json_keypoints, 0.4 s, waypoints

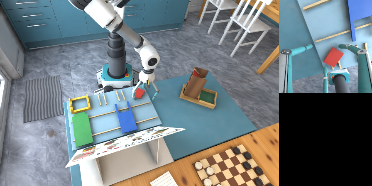R 176 -577 773, 0 0 -100, -85 53 0, 108, tips 0 -61 200, 52 30 199, -52 30 200. Base. Camera 47 -1192 1572, 10 61 -78, 99 -7 7
{"arm": {"points": [176.3, -577.7, 893.0, 230.6, -611.2, 772.9, 122.2, -543.3, 773.1], "thumb": [0.0, -60.6, 199.5], "index": [51.9, 30.0, 199.4], "middle": [-52.5, 30.1, 199.7]}, "base": [0.0, 0.0, 0.000]}

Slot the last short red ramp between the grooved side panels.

{"arm": {"points": [176.3, -577.9, 893.0, 215.2, -601.6, 773.0, 137.8, -553.1, 773.1], "index": [30.3, 17.4, 199.4], "middle": [-30.0, 17.7, 199.8]}}
